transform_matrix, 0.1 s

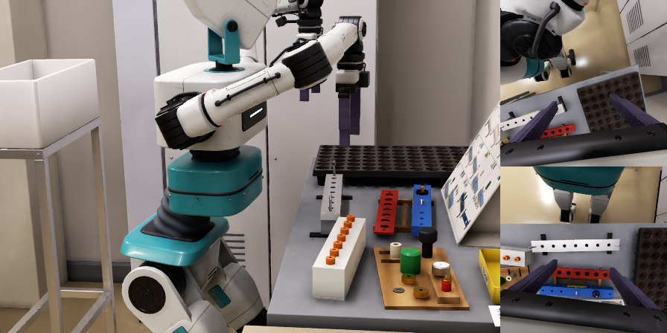R 368 62 198, 0 0 -100, 0 100 0, 128. L 213 305 261, 0 0 -100, 0 100 0, 128. Base. Camera 696 -1787 615, -29 92 -25, 96 30 -3
right matrix: -1.000 0.001 0.000 0.368 0.001 1.000 0.002 0.062 0.000 0.002 -1.000 0.198; gripper: 0.128
left matrix: -1.000 0.001 -0.001 0.213 0.001 1.000 0.001 0.305 0.001 0.001 -1.000 0.261; gripper: 0.128
base: 0.000 0.000 0.000

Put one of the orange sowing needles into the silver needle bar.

right matrix: -1.000 0.001 0.001 0.368 0.001 1.000 0.001 0.062 -0.001 0.001 -1.000 0.198
left matrix: -1.000 0.001 0.000 0.213 0.001 1.000 0.000 0.306 0.000 0.000 -1.000 0.261
base: 0.003 0.000 -0.023
